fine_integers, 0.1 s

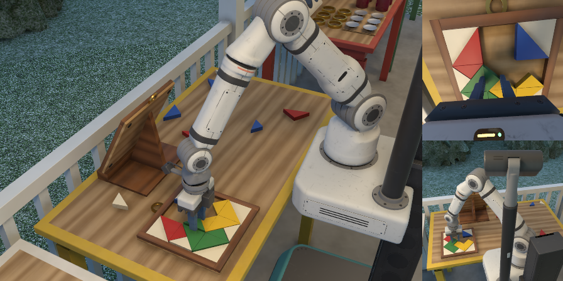R 372 361 39, 0 0 -100, -6 -100 0, 33. Base. Camera -35 1140 960, 34 -73 -60, -91 -42 -1
37201,36100,3923,-31401,917,63,3304,0,0,0

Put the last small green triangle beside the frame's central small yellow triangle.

37210,36106,4001,-31401,919,65,4904,-4,0,0
